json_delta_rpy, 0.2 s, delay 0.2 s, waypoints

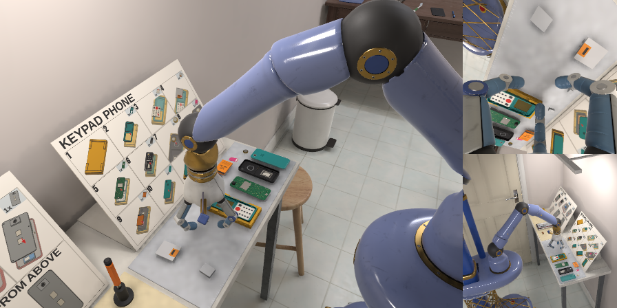R 550 116 851, -1 0 -100, 100 3 -1, 54, tips 0 -35 137, 31 17 136, -30 18 137. Base. Camera 264 512 1467, 37 -66 -65, -88 -48 -1

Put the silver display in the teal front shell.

{"arm": {"position": {"x": 29.5, "y": 50.3, "z": 0.0}, "rotation": {"roll": 0.4, "pitch": -0.2, "yaw": -0.8}, "thumb": {"thumb_x": 0.0, "thumb_y": 0.9, "thumb_z": 0.0}, "index": {"index_x": 0.0, "index_y": 0.1, "index_z": 0.7}, "middle": {"middle_x": 0.1, "middle_y": 0.0, "middle_z": 0.1}}, "base": {"forward": 0.0, "left": 0.2, "turn_left": 0.0}}
